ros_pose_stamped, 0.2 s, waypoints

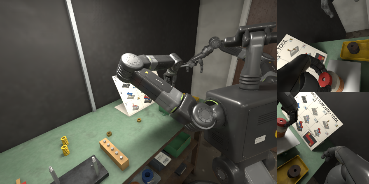R 521 -137 239, 0 0 -100, 71 70 0, 78, tips 15 0 125, 24 93 125, 6 94 126, -10 40 66, -22 39 60. L 445 94 181, 0 1 -100, -93 36 1, 29, tips 17 -24 124, 24 -68 125, 6 -68 126, -10 -43 56, -22 -42 51. Base. Camera -298 550 553, 87 -26 -42, -31 -95 -7
right_pose: {position: {x: 0.5209, y: -0.1374, z: 0.2387}, orientation: {x: 0.385, y: 0.923, z: 0.002, w: 0.000}}
right_gripper: {position: 0.0783}
right_thumb: {thumb_x: 0.0149, thumb_y: -0.0001, thumb_z: 0.1246}
right_index: {index_x: 0.0240, index_y: 0.0928, index_z: 0.1253}
right_middle: {middle_x: 0.0062, middle_y: 0.0936, middle_z: 0.1255}
right_ring: {ring_x: -0.0103, ring_y: 0.0400, ring_z: 0.0657}
right_little: {little_x: -0.0217, little_y: 0.0392, little_z: 0.0595}
left_pose: {position: {x: 0.4446, y: 0.0943, z: 0.1806}, orientation: {x: -0.567, y: 0.823, z: 0.004, w: 0.001}}
left_gripper: {position: 0.0287}
left_thumb: {thumb_x: 0.0167, thumb_y: -0.0241, thumb_z: 0.1240}
left_index: {index_x: 0.0237, index_y: -0.0679, index_z: 0.1254}
left_middle: {middle_x: 0.0062, middle_y: -0.0677, middle_z: 0.1257}
left_ring: {ring_x: -0.0099, ring_y: -0.0427, ring_z: 0.0559}
left_little: {little_x: -0.0217, little_y: -0.0418, little_z: 0.0510}
base: {forward: 0.0000, left: 0.0000, turn_left: 0.000}

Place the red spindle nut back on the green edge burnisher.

right_pose: {position: {x: 0.5208, y: -0.1375, z: 0.2382}, orientation: {x: 0.385, y: 0.923, z: 0.002, w: 0.000}}
right_gripper: {position: 0.0785}
right_thumb: {thumb_x: 0.0149, thumb_y: 0.0000, thumb_z: 0.1247}
right_index: {index_x: 0.0239, index_y: 0.0929, index_z: 0.1253}
right_middle: {middle_x: 0.0061, middle_y: 0.0938, middle_z: 0.1255}
right_ring: {ring_x: -0.0103, ring_y: 0.0399, ring_z: 0.0657}
right_little: {little_x: -0.0214, little_y: 0.0392, little_z: 0.0596}
left_pose: {position: {x: 0.4437, y: 0.0949, z: 0.1786}, orientation: {x: -0.380, y: 0.925, z: 0.004, w: 0.001}}
left_gripper: {position: 0.0140}
left_thumb: {thumb_x: 0.0159, thumb_y: -0.0428, thumb_z: 0.1191}
left_index: {index_x: 0.0225, index_y: -0.0563, index_z: 0.1223}
left_middle: {middle_x: 0.0062, middle_y: -0.0572, middle_z: 0.1224}
left_ring: {ring_x: -0.0100, ring_y: -0.0430, ring_z: 0.0558}
left_little: {little_x: -0.0209, little_y: -0.0415, little_z: 0.0511}
base: {forward: -0.0001, left: -0.0001, turn_left: 0.000}
